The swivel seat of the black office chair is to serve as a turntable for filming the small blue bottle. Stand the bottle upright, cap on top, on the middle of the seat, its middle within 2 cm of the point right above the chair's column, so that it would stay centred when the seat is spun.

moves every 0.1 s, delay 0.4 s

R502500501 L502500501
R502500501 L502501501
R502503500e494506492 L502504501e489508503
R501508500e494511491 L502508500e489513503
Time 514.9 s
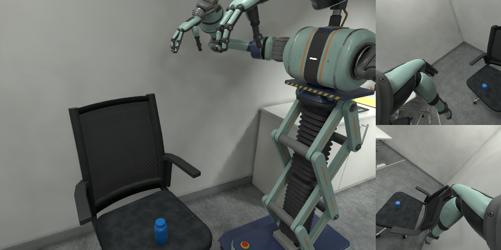C525 R501530524500600501409500459096t515488623i521606624m504606625r487607622e546528600 L533513406500600500591500541096t515512623i521394624m504394625r487393622e631485381

R501513501e494517491 L502513500e489518504
R501516501e494520491 L501516501e489522504
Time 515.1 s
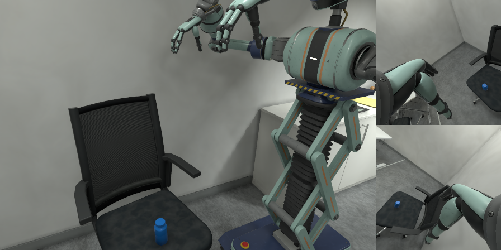C525 R501530524500600501409500459096t515488623i521606624m504606625r487607622e546528600 L533513406500600500591500541096t515512623i521394624m504394625r487393622e631485381

R502520501e494523492 L501520501e488525503
R502523500e495524493 L501523501e489526502
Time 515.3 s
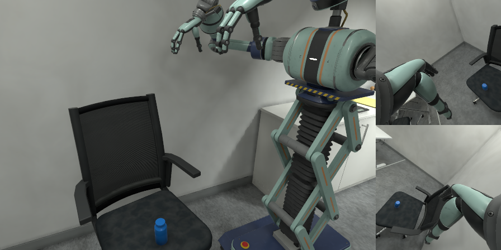C525 R501531524500600500409500459096t515488623i521606624m504606625r487607622e546529600 L534515406500600500591500541096t515512623i521394624m504394625r487393622e631486381

R502524500e495524493 L502524501e490526502
R502523501e495525493 L502523501e490527502
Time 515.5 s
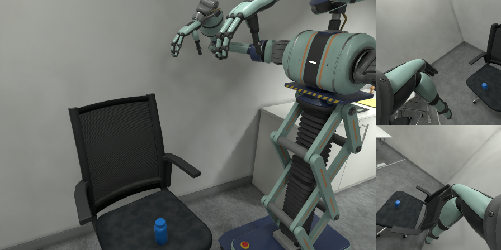C525 R501535524500600501409500459096t515488623i521606624m504606625r487607622e546532600 L534518406500600500591500541096t515512623i521394624m504394625r487393622e632489381

R501520501e494524492 L502520501e489526503
R501521501e494524492 L502521501e490526503
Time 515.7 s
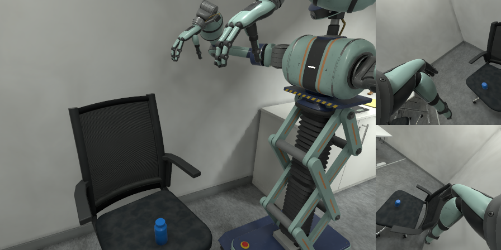C525 R501540524500600501409500459096t515488623i521606624m504606625r487607622e546537600 L533523406500600500591500541096t515512623i521394624m504394625r487393622e631493381

R502521501e494524492 L502521501e490526503
R502521501e494524492 L502521501e490526503
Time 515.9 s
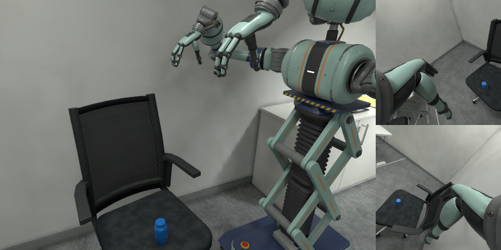C525 R501545524500600501409500459096t515488623i521606624m504606625r487607622e546542600 L533529406500600500591500541096t515512623i521394624m504394625r487393622e631498381

R502520500e494524492 L502521501e490526503
R501521500e494524492 L501521501e490525503
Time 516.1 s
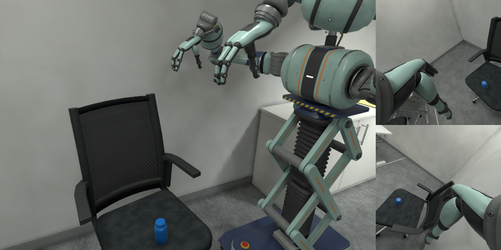C525 R501550524500600500409500459096t515488623i521606624m504606625r487607622e546546600 L534534406500600500591500541096t515512623i521394624m504394625r487393622e631503381

R501522501e495524493 L501521501e490525502
R501519501e495522493 L502519501e490524502
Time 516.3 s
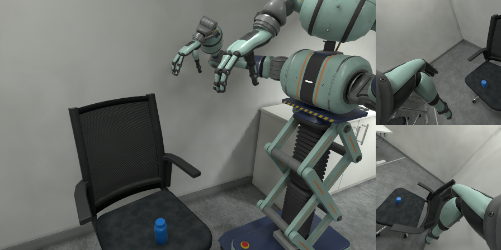C525 R501555524500600501409500459096t515488623i521606624m504606625r487607622e546551600 L534539406500600500591500541096t515512623i521394624m504394625r487393622e631508381

R502518501e495521492 L502519500e490524502
R502517500e494521492 L502518500e490523503
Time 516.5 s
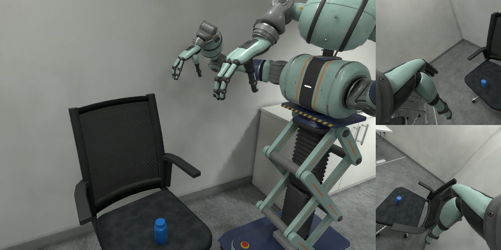C525 R501560524500600500409500459096t515488623i521606624m504606625r487607622e546556600 L534543406500600500591500541096t515512623i521394624m504394625r487393622e631513381

R502519500e495522493 L502519501e490524503
R501521500e495523493 L501521501e490525503
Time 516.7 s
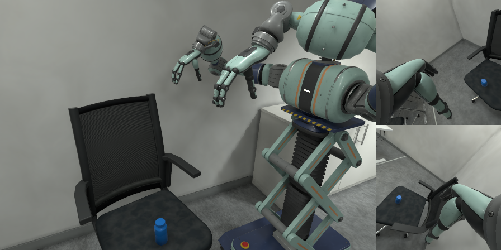C525 R501565524500600500409500459096t515488623i521606624m504606625r487607622e546561600 L533548406500600500591500541096t515512623i521394624m504394625r487393622e631518381

R501521501e495523493 L501521501e490525503
R501520501e495524492 L502520501e490524503
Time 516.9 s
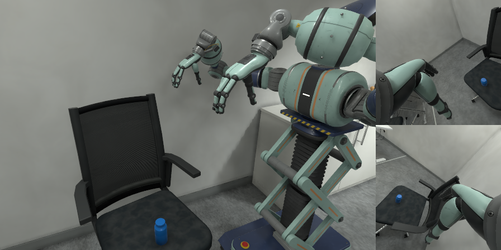C525 R501569524500600500409500459096t515488623i521606624m504606625r487607622e546565600 L534552406500600500591500541096t515512623i521394624m504394625r487393622e631522381

R502519501e495523492 L502519501e491524503
R502521500e495524493 L502521501e490525502
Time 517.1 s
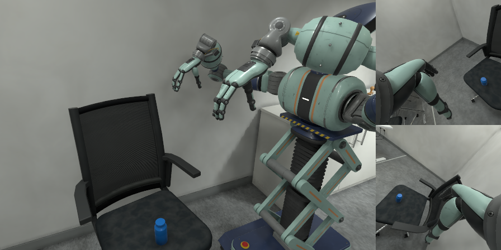C525 R501573524500600501409500459096t515488623i521606624m504606625r487607622e546570600 L534557406500600500591500541096t515512623i521394624m504394625r487393622e631526381

R501520500e495522493 L501520501e490524502
R501519500e495521493 L501519500e491523502
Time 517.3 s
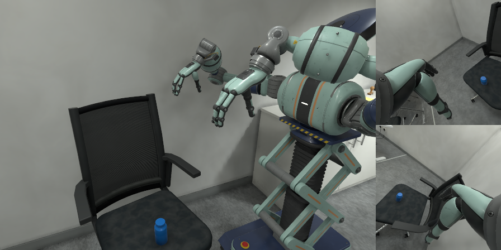C525 R501578524500600501409500459096t515488623i521606624m504606625r487607622e546574600 L533562406500600500591500541096t515512623i521394624m504394625r487393622e631531381

R502518501e495521493 L502518500e491523502
R502518501e495521493 L502518501e491523502
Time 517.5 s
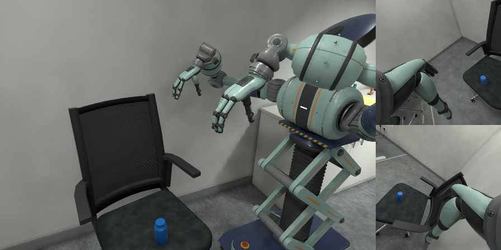C525 R501583524500600500409500459096t515488623i521606624m504606625r487607622e546579600 L534566406500600500591500541096t515512623i521394624m504394625r487393622e631536381

R501518500e495521493 L502518501e491523503
R501516500e494521492 L501516501e491523504
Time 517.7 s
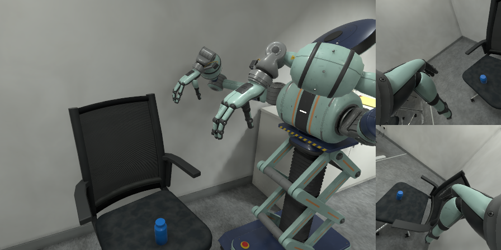C525 R501587524500600501409500459096t515488623i521606624m504606625r487607622e546584600 L533571406500600500591500541096t515512623i521394624m504394625r487393622e631540381

R501512501e494519491 L501513501e491521504
R501508501e494513492 L501508501e491515503
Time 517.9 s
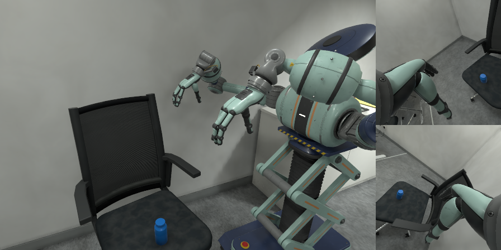C525 R501591524500600500409500459096t515488623i521606624m504606625r487607622e546588600 L534575406500600500591500541096t515512623i521394624m504394625r487393622e631544381

R502503500 L502503500
hold
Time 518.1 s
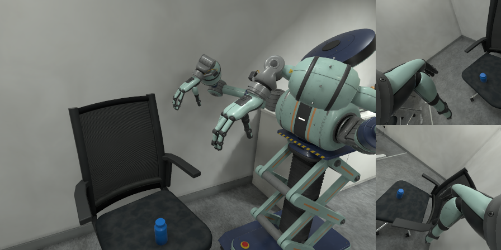C525 R501595524500600501409500459096t515488623i521606624m504606625r487607622e546592600 L534579406500600500591500541096t515512623i521394624m504394625r487393622e631549381

hold
L501501501
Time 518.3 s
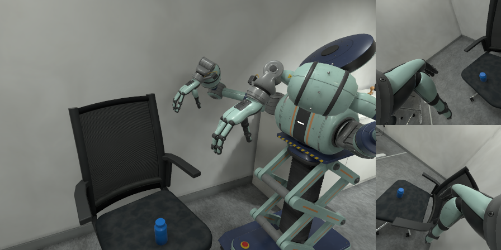C525 R501598524500600501409500459096t515488623i521606624m504606625r487607622e545596599 L534581406500600500591500541096t515512623i521394624m504394625r487393622e631553381

hold
hold
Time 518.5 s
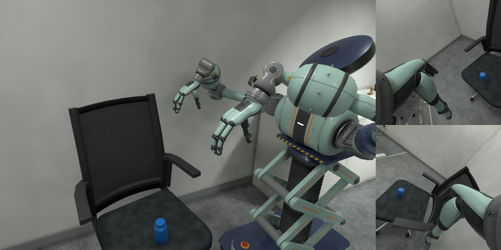C525 R501598524500600500409500459096t515488623i521606624m504606625r487607622e545597599 L534582406500600500591500541096t515512623i521394624m504394625r487393622e631554381

R499505494
R495512484500501500500
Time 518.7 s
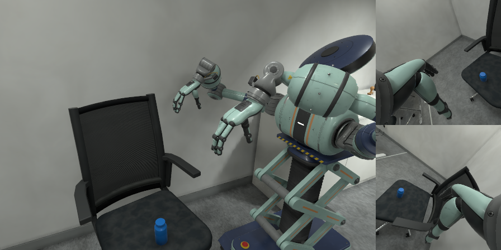C525 R501598524500600500409500459096t515488623i521606624m504606625r487607622e545597599 L534582406500600500591500541096t515512623i521394624m504394625r487393622e631554381

R490520473
R485526464500501500500
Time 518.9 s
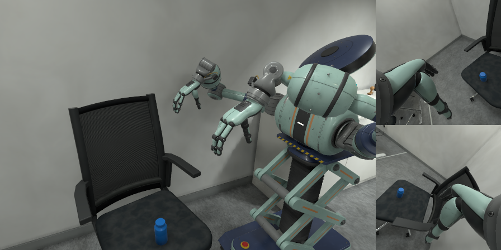C525 R501598524500600500409500459096t515488623i521606624m504606625r487607622e545597599 L534582406500600500591500541096t515512623i521394624m504394625r487393622e631554381

R484529459500502501500
R485531457500502501500
